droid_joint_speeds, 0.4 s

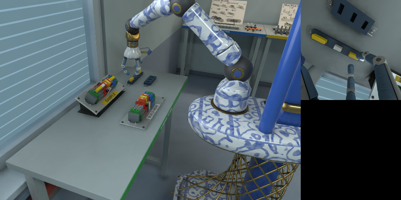R joints 7 43 -23 81 18 59 -116, 564 -202 56, 0 -1 -100, 12 99 -1, 96, tips 0 -119 120, 21 12 146, -21 12 147. Torso joints 508. Base. Camera 217 919 551, 18 -85 -49, -97 -23 4

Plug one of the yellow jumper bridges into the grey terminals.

[0.00, 0.03, 0.02, 0.02, 0.01, -0.05, 0.00, 0.34, 0.000, 0.000, 0.000, 0.000, 0.000, 0.000, 0.000, 0.000, 0.000, 0.000, 0.000, 0.000, 0.000]
